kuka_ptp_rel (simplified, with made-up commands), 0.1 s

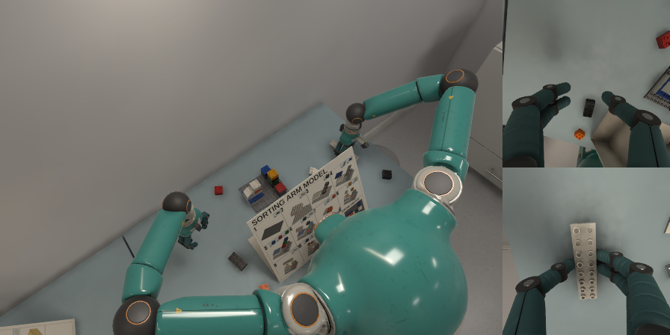R joints 102 86 -112 115 -90 56 132, 407 -351 825, 0 0 -100, -9 100 0, 31, tips 0 -25 145, 12 22 147, -12 24 146. L joints 121 87 -111 114 -75 70 -26, 433 315 953, 0 0 -100, 34 -94 0, 46, tips 0 32 146, 12 -31 147, -12 -31 147. Torso joints 453. Base. Camera 4 304 1932, 46 -24 -86, -59 -80 -9

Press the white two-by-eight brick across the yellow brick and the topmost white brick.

R: GRIP(27.4)
R: SET_thumb({thumb_x 0.0, thumb_y -4.1, thumb_z 1.1})
R: SET_index({index_x 0.0, index_y 4.6, index_z 0.2})
R: SET_middle({middle_x 0.0, middle_y -1.6, middle_z 1.0})
L: GRIP(45.2)
